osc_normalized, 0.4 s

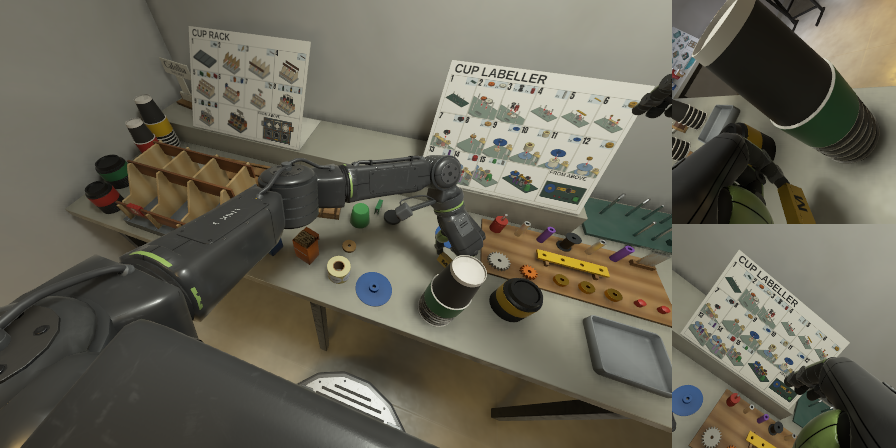R 475 -243 432, 0 0 -100, 100 0 0, 96, tips 15 -12 123, 21 106 124, 4 106 125, -13 107 122, -28 104 102. L 475 -120 69, 11 -8 -99, 61 79 0, 21, tips 15 -21 125, 15 -71 125, 6 -44 63, -10 -41 57, -22 -41 52. Base. Head 20 52. Camera 94 23 600, 58 21 -79, 34 -94 0

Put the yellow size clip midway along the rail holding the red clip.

[0.000, 0.002, 0.000, 0.000, 0.000, 0.000, -1.00, 0.000, 0.000, 0.000, 0.000, 0.000, 0.000, 0.000, 0.000, 0.000, 0.000, 0.000, 0.000, 0.000, 0.000, 0.000, -0.006, 0.161, 0.300, 0.000, -0.003, 0.021, 0.87, 0.000, 0.000, 0.000, 0.000, 0.000, 0.000, 0.000, 0.000, 0.000, 0.002, -0.010, -0.004, 0.000, 0.000, 0.000, 0.000, 0.000, 0.000, 0.000, 0.000]
